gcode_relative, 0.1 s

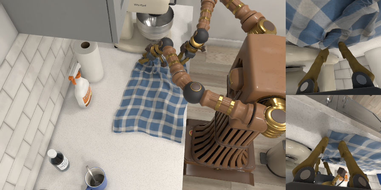R 407 -169 20, 38 6 -92, -14 99 0, 30. L 604 -161 20, 54 -20 -82, 34 94 0, 30. Camera 487 723 1118, 7 -51 -86, -99 -14 0

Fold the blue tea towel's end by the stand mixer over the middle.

T1 G91 G1 X0.0 Y0.8 Z-0.2 A0.0 B0.0 C0.2 S28.3
T2 G91 G1 X0.1 Y0.7 Z-0.2 A0.0 B0.0 C0.0 S27.7
